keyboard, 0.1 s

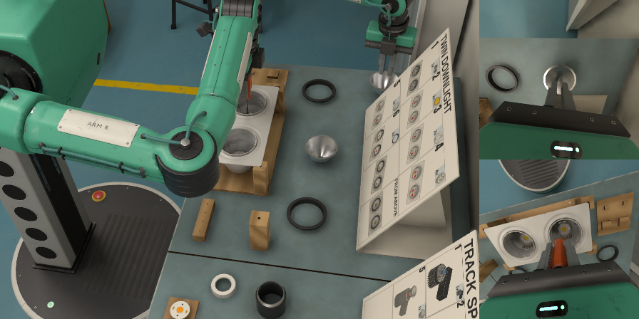R -46 925 1055, -1 100 1, 25 -1 97, 25. L 300 987 1173, 0 100 0, 93 0 -36, 9. Base. Camera 1868, -5 74 67, 100 6 0

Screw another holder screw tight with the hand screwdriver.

R> w1 e2 x25
